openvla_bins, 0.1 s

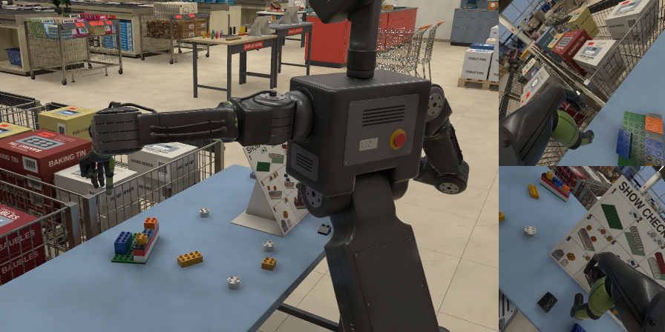R 207 104 1589, -2 94 35, -96 -12 26, 26, tips 16 18 106, 16 76 108, 6 43 74, -10 40 67, -21 39 60. L -407 58 1415, -2 94 35, 63 28 -72, 47, tips 15 -16 124, 23 -77 125, 6 -78 125, -10 -40 66, -21 -39 60. Base. Camera 748, 2 -94 -35

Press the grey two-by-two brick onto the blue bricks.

128 128 128 128 128 128 71 128 128 128 128 128 128 128 128 128 128 128 128 128 128 128 128 128 128 128 128 128 125 128 128 128 128 128 128 128 128 128 128 128 128 128 128 128 129 126 124
